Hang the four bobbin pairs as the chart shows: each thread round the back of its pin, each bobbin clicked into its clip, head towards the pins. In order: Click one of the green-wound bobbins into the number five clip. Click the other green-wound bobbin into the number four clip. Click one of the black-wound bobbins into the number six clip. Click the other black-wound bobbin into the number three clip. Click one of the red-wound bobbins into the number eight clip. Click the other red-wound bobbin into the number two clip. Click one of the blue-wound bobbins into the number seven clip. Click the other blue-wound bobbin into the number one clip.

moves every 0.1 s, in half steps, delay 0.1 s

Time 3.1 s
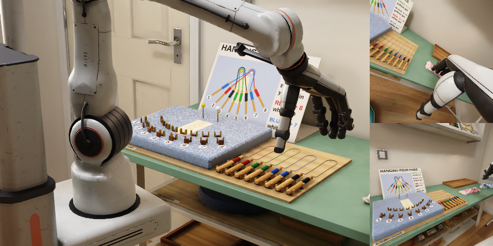C519 R569619564500600500577501564136t521485675i530648677m506649678r482650673l460647646e453530572

hold
Ri499500500m500498500
Ri497500500m500473498r500485502l500497502
Ri494500500m501437479r501441491l502469509
Ri493500499m502424446r502417458l509424494
Rm503447440r503432425l510415454
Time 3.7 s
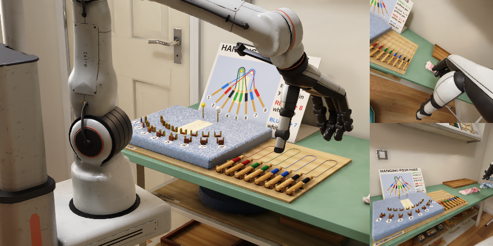C519 R569619564500600500577501564117t521484675i525648677m506598665r483605669l462624654e453530572

Rm502479459r502471436l506448436
Rm501496485r501495468l501487452
Rm500499491r501500493l500502483
Ri500501500r501500497l501502492
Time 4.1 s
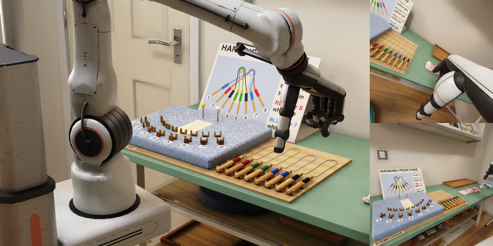C519 R569619564500600500577501563097t521484675i522643678m509562612r485557596l469554590e453530572

R499498504500496500500t500506501i500496500m500500495
R498498509500490500500t500511501i500490500
R496500517500482500500t500514501i500488500
R495502524500476500500t500513500i500489500
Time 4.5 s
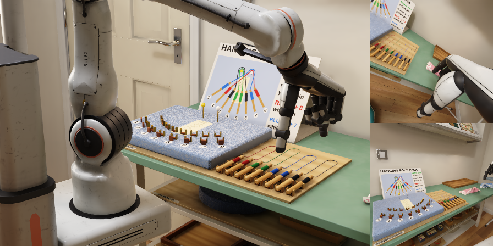C519 R569619565500600499574501567084t522493676i522635678m509562605r486557594l470555585e454530572

R494502532500472500500t500512500i500488500
R493502536502470501500t500512500i500488500
R491502537502470501500t500513500i500489500
R491504535502470501500t500512500i500489500
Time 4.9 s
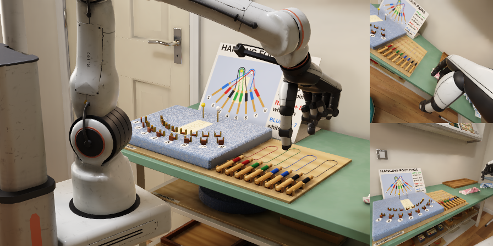C519 R567620573500600499555501583057t522512677i522618678m509562605r486557594l470555585e457530571

R491504537502470501500t500510500i500488500
R493504539502470501500t500510500i500488500
R490506542502468501500t500510500i500488500
R487506542502470501500t500510500i500488500
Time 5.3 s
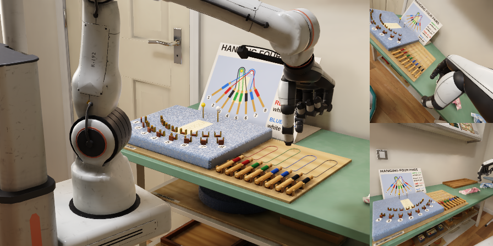C519 R566621580500600499537501593039t522523677i522605678m509562605r486557594l470555585e462531570

R485508542502470501500t500510500i500487500
R485510542502470501500t500510500i500488500
R486510544502470501500t500511500i500494500
R486510544502472501500t500511500i500496500
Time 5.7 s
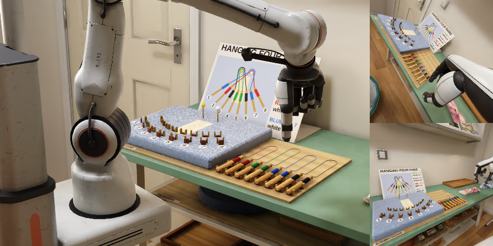C519 R563623589500600499515501599018t522536677i522589679m509562605r486557594l470555585e465531570

R485510545502470501500t500503499i500494498
R485512545500470500500t501513496i502482495m500500497r499501497l500500497
R482514545500470500500t499502500i499501500m500500501r499500500l501500500
R479516548502470501500t500508499i500496499m500500499r500500499l500500499
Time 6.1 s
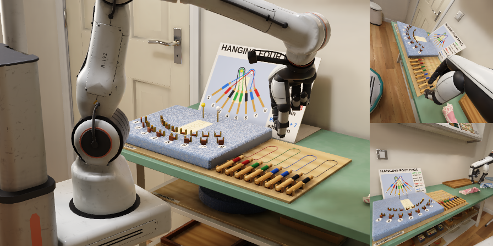C519 R560626599500600499492501600000t522548675i524577675m509562604r486557592l470556583e469532572

R479516548502470501500t499495502i498510502m500500502r500500502l500500501
R482516551502470501500t500497501l500500501
R482514551503472500500
R481516550502470501500
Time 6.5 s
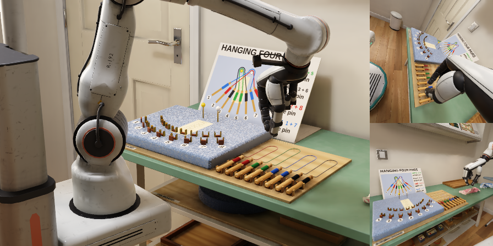C519 R556629610500600499469501595007t521546676i522585677m509562606r486557594l470555585e474532574

R481518550502470501500
R482518551502470501500
R479526551502470501500
R475538553503470500500
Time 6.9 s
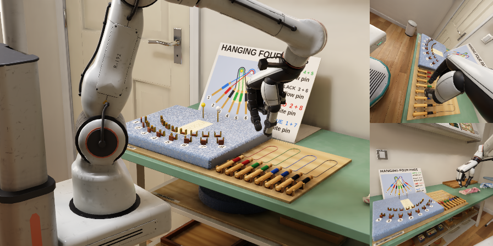C519 R553633621500600499448501586008t521545676i522586678m509562606r486557594l470555585e479534578

R474548554501472498500
R474554554500474500500
R475554550502476501500
R478552544503478500500
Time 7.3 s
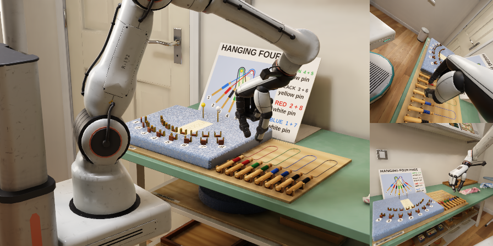C519 R547645634500600499431501573008t521545676i522586678m509562606r486557594l470555585e486537584

R481540534503484500500
R487524521503490500500
R494512510503494500500
hold
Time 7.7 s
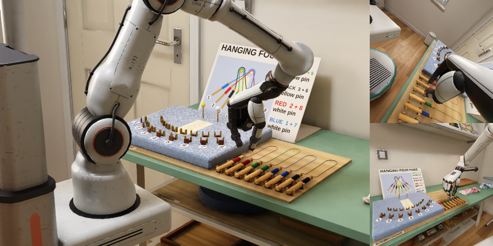C519 R544653640500600500423500564008t521545676i522586678m509562606r486557594l470555585e489539587

hold
hold
R498498499500500500500
hold
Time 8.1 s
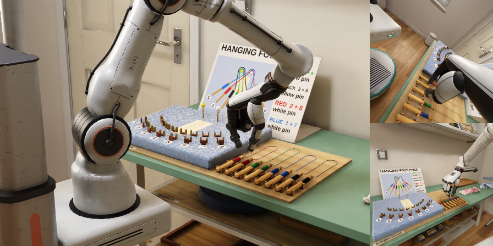C519 R544653641500600500423500564008t521545676i522586678m509562606r486557594l470555585e489539587

R498500499t500503500i500499500
R498508499t500505499i500497499m500500499r500500499l501500499
R498522499t501517495i502485495m500500496r500500497l501501497
R500536497t500502500i500499500m500500499r501500500l501500500
R498544496t501510497i501492497m500500498r500500498l500500499
